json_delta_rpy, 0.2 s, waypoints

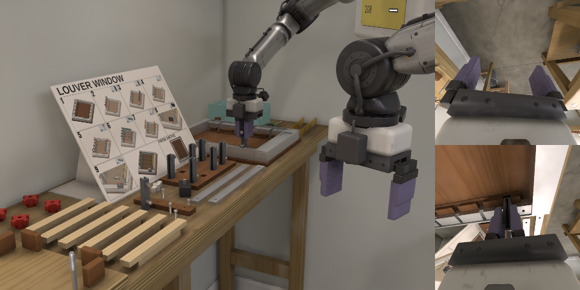R 305 -388 77, 0 -1 -100, -83 55 0, 14. L 267 403 198, 0 0 -100, -58 82 0, 94. Base. Camera 527 1003 453, -10 -95 -28, -99 10 0

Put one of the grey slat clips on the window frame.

{"right": {"position": {"x": -0.5, "y": 1.0, "z": -10.2}, "rotation": {"roll": 0.1, "pitch": -0.5, "yaw": -0.4}, "grip": 0.09}, "left": {"position": {"x": 0.2, "y": 0.3, "z": 0.2}}, "base": {"forward": -0.3, "left": -0.3, "turn_left": 0.0}}
